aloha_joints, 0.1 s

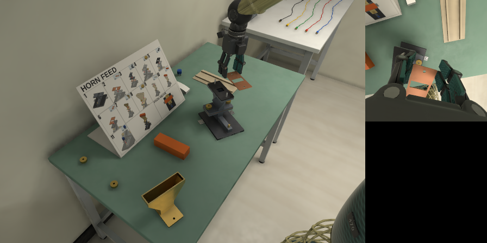R joints 165 10 -34 114 2 -48 20, 546 -551 203, 0 1 -100, -83 -56 -1, 57. Torso joints 457. Base. Camera 597 354 781, 11 -70 -70, -99 -17 1
[2.873, 0.170, -0.590, 1.984, 0.027, -0.840, 0.351, 0.51, 0.457, 0.000, 0.000, 0.000]

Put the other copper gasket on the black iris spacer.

[2.841, 0.165, -0.562, 1.953, 0.042, -0.852, 0.366, 0.42, 0.457, 0.000, 0.000, 0.000]
